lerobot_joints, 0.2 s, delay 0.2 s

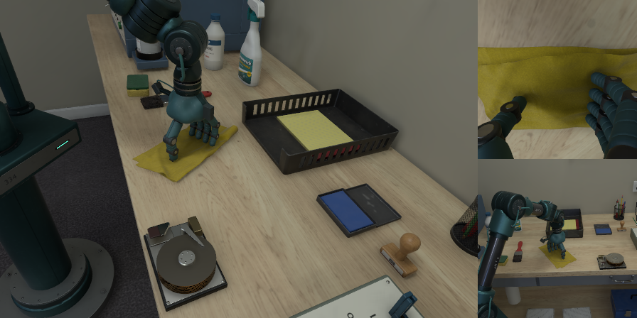R joints -12 32 95 0 53 -65, 594 122 19, 0 0 -100, 23 97 0, 86, tips 0 -53 144, 35 51 147, 12 51 146, -12 51 147, -35 51 146. Camera 897 -433 483, -23 75 -62, 93 36 9
{"j1.pos": -11.9, "j2.pos": 32.2, "j3.pos": 94.6, "j4.pos": -0.3, "j5.pos": 53.0, "j6.pos": -64.5, "grip.pos": 68, "thumb_x.pos": 0.0, "thumb_y.pos": -53.2, "thumb_z.pos": 143.9, "index_x.pos": 34.5, "index_y.pos": 51.2, "index_z.pos": 146.8, "middle_x.pos": 11.5, "middle_y.pos": 51.2, "middle_z.pos": 146.3, "ring_x.pos": -11.5, "ring_y.pos": 51.2, "ring_z.pos": 146.7, "little_x.pos": -34.5, "little_y.pos": 50.8, "little_z.pos": 146.3}

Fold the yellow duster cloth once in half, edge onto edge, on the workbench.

{"j1.pos": -12.0, "j2.pos": 29.7, "j3.pos": 95.0, "j4.pos": -0.1, "j5.pos": 55.2, "j6.pos": -63.9, "grip.pos": 71, "thumb_x.pos": 0.0, "thumb_y.pos": -54.5, "thumb_z.pos": 144.0, "index_x.pos": 34.5, "index_y.pos": 53.1, "index_z.pos": 146.2, "middle_x.pos": 11.5, "middle_y.pos": 52.2, "middle_z.pos": 146.7, "ring_x.pos": -11.5, "ring_y.pos": 52.9, "ring_z.pos": 147.3, "little_x.pos": -34.5, "little_y.pos": 52.7, "little_z.pos": 146.5}
